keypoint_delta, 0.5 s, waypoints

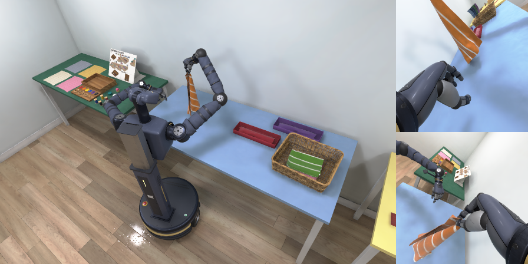R -162 869 1551, -14 98 15, -67 -21 71, 0, tips 15 38 126, 17 51 126, 6 45 63, -11 43 56, -22 42 51. L -421 1189 1681, 34 94 -7, -92 34 18, 26, tips 15 -19 124, 15 -75 125, 6 -44 74, -10 -40 66, -21 -39 60. Base. Camera 1336, -7 69 72, 99 10 0

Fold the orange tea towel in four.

R500500500t501515495i502488495m500500500r500500500l501499500 L500500500496502501504498499t499501500i499500500m500501500r500500500l500500500 B500500500
